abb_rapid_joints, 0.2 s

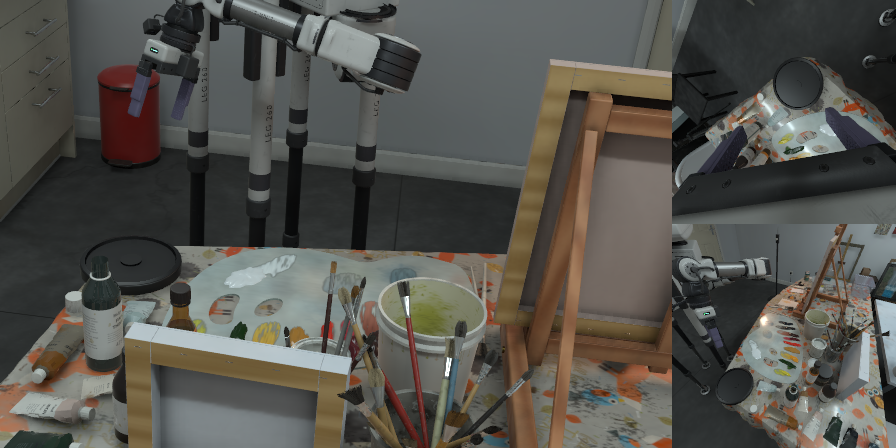R joints 28 105 70 113 86 90 17, 263 -493 1059, 2 -35 -94, -32 89 -34, 110. Torso joints 600. Camera 1645 -1257 1697, -66 58 -48, 63 78 8
MoveAbsJ [27.7,105.0,70.4,113.1,85.6,90.3,17.4], vmax, fine, tool0;
g_MoveTo 110.0;
Set_torso [599.5];

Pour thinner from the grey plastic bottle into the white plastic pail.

MoveAbsJ [23.7,101.1,71.8,116.1,93.4,85.5,11.6], vmax, fine, tool0;
Set_torso [600.6];
